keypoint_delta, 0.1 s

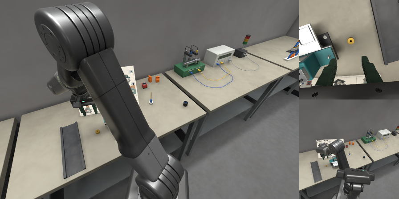R -319 545 481, 0 100 0, -97 0 -26, 47. Base. Camera 736, 0 68 73, 100 0 0

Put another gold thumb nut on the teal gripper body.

R496518498496501510504500488 B500500500
